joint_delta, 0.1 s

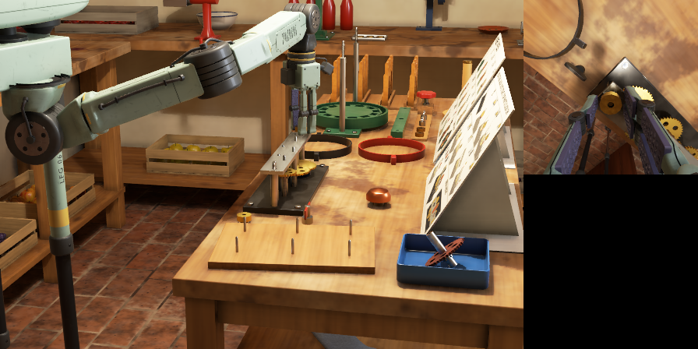R joints -30 109 -89 66 -73 98 34, 492 556 117, 0 0 -100, 89 -45 0, 37. Torso joints 589. Base. Camera 1512 -1152 603, -53 80 -29, 84 55 -1

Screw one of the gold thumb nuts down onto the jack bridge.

R499488518500482512228500 B500500500
